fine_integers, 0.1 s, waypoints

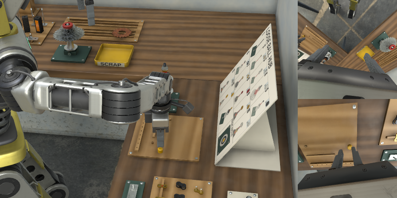R 422 -240 44, 0 0 -100, -36 -93 0, 27. L 319 121 324, 0 0 -100, 0 100 0, 110. Base. Camera 1 -1300 1046, 28 75 -60, 93 -36 -3
42245,-23970,4402,-30873,5686,62,2691,31915,12107,32393,6,-31413,12,11000,0,0,0

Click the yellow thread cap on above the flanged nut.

41943,-24655,3537,-30895,5679,69,2691,31919,12143,32386,4,-31415,4,11000,-2,0,3
